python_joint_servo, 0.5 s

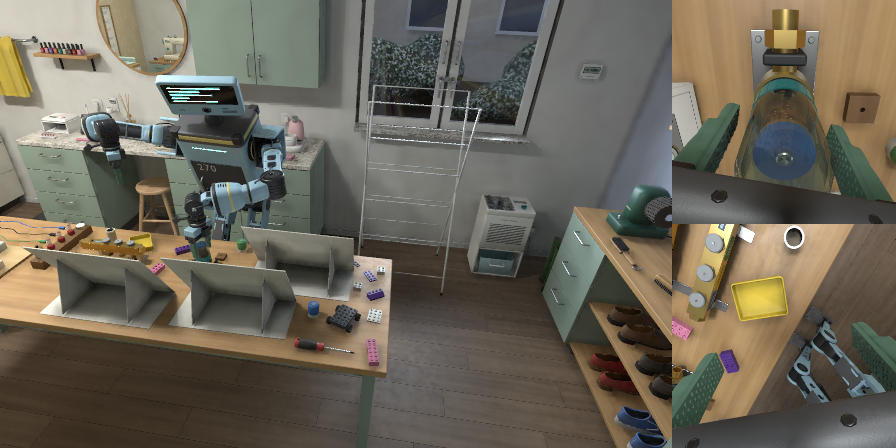R joints 138 60 -93 117 -70 101 -77, 406 -288 324, 0 -1 -100, -71 -70 0, 110. L joints 108 29 -95 89 87 -83 -36, 532 136 114, 0 0 -100, -99 12 0, 74. Torso joints 445. Base. Camera 1709 948 1057, -84 -19 -52, -24 97 3
right.servo_j([2.400, 1.054, -1.624, 2.040, -1.227, 1.769, -1.336])
right.gripper.move(0.110)
left.servo_j([1.889, 0.506, -1.651, 1.556, 1.517, -1.457, -0.636])
left.gripper.move(0.074)
torso.move(0.445)
base.move(0.000, 0.000, 0.000)

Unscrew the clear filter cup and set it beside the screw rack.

right.servo_j([2.399, 1.054, -1.624, 2.041, -1.227, 1.768, -1.336])
left.servo_j([1.902, 0.507, -1.674, 1.560, 1.525, -1.438, -1.667])
